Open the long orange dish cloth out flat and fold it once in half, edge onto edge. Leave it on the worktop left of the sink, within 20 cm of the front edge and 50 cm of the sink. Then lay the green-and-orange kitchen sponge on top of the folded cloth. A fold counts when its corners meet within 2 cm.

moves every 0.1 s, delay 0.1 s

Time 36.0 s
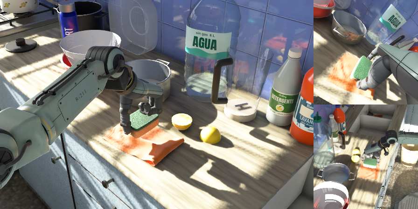C534 R488644445500600500567500575055t519505648i519606650m508552586r487549577e434584342

R498522501m500500501r500500501
R500520500i500498500
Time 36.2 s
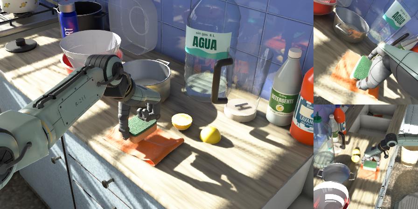C534 R488649445500600500567500575055t519505648i519606650m508552586r487549577e434584342

R500512500t500502500
Rm500500501
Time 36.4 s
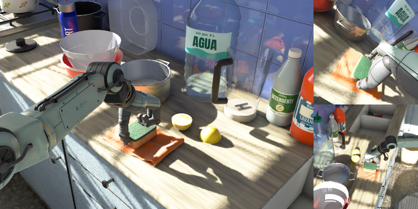C534 R488653445500600500566500575055t519505648i519607650m508552587r487549578e434584343

hold
hold
Rr500500501
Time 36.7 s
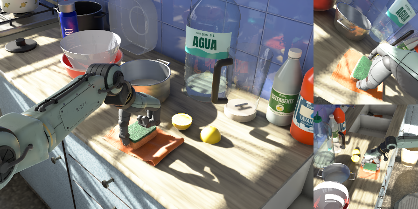C534 R487653445500600500566500575056t519505648i519607650m508552588r487549578e434584343

Rt500499501i500501501m500500501
Rt500492501i500508501r500499501
Rt501488500i501512500m500500502r500499501
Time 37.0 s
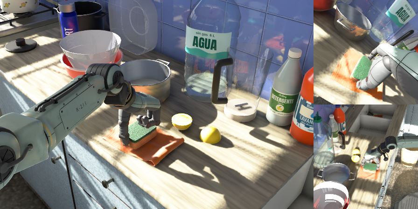C534 R488653445500600500566500575057t519504648i519608650m508552588r487549578e434584343

Rt501490499i501510499m500500501
Ri500505499r500500501
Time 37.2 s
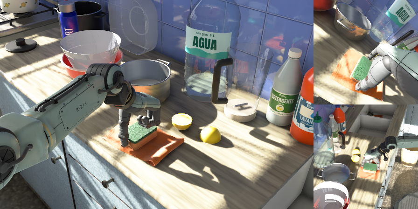C534 R488653445500600500566500575068t519497649i519616650m508552589r487548579e434584343

R501498500t500498500i500501500
R501485500
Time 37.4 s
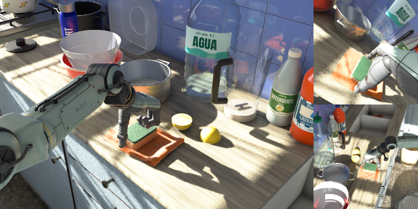C534 R487653445500600500566500575075t520492648i519621650m508552590r487548579e434584343

R500469499
R500457496
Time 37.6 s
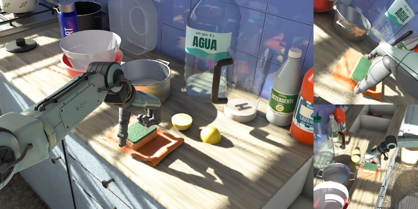C534 R488651445500600500567500575077t520491648i519621650m508552590r487548580e434584342

R501451493
R502451486
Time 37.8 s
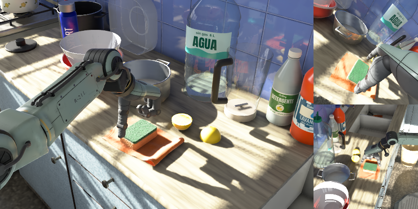C534 R488641445500600500567500575076t520491649i519621650m508552590r487548580e434583341

R503454481
R503464481
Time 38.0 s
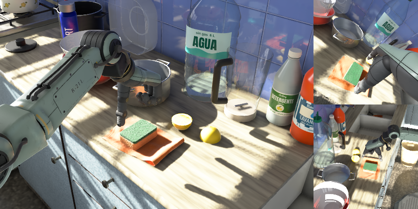C534 R488630442500600501567499575076t520491649i519621650m508552590r487548580e433583340

R502474486
R501487492
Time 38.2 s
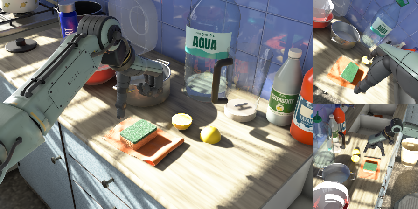C534 R489622438500600501567499575076t520491649i519621650m508552590r487548580e431583338

R501496498
hold
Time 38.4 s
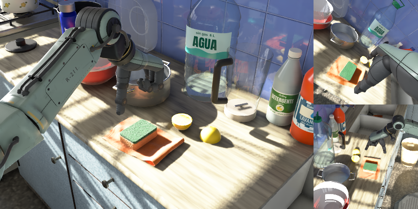C534 R489618436500600501567499575076t520491649i519621650m508552590r487548580e431583338

hold
hold
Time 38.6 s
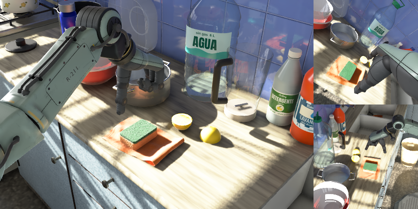C534 R489618436500600500567500575076t520491649i519621650m508552590r487548580e431583338

hold
hold
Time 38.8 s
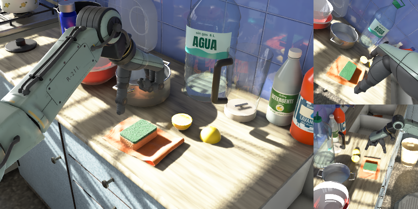C534 R489618436500600500567500575076t520491649i519621650m508552590r487548580e431583338

hold
hold
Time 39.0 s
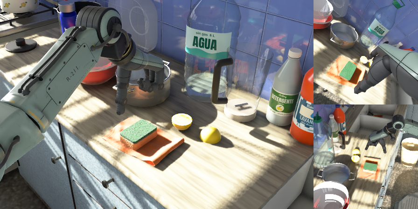C534 R489618436500600500566500575076t520491649i519621650m508552590r487548580e431583338

hold
hold
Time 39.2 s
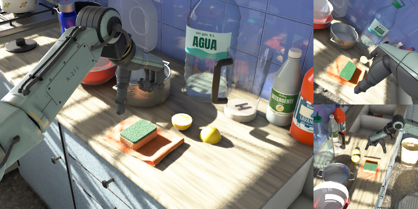C534 R489618436500600500566500575076t520491649i519621650m508552590r487548580e431583338

hold
hold
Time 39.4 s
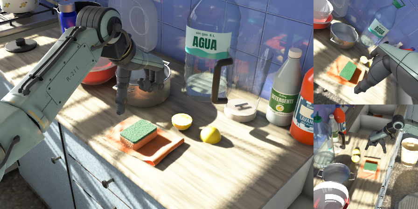C534 R489618436500600500566500575076t520491649i519621650m508552590r487548580e431583338

done
